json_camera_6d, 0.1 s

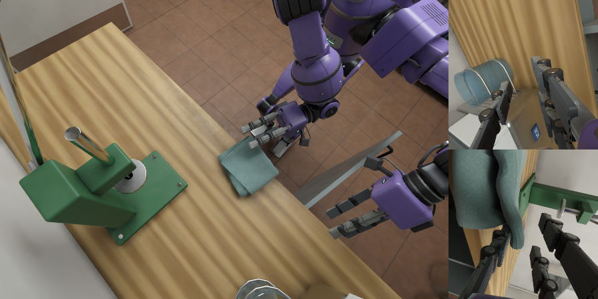R 85 -33 698, -90 43 -1, -12 -28 -95, 36. L 267 175 515, -52 60 60, 62 -22 76, 36. Camera 1605, 7 -36 -93
{"right": {"position": [0.085, -0.033, 0.698], "rotation": [0.407, 0.860, -0.308, -0.122, -0.283, -0.951], "gripper": 0.036}, "left": {"position": [0.267, 0.175, 0.515], "rotation": [-0.590, -0.766, 0.254, 0.616, -0.224, 0.756], "gripper": 0.036}}

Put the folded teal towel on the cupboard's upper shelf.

{"right": {"position": [0.085, -0.031, 0.703], "rotation": [0.407, 0.860, -0.307, -0.129, -0.279, -0.952], "gripper": 0.000}, "left": {"position": [0.267, 0.175, 0.515], "rotation": [-0.590, -0.766, 0.254, 0.616, -0.224, 0.756], "gripper": 0.036}}
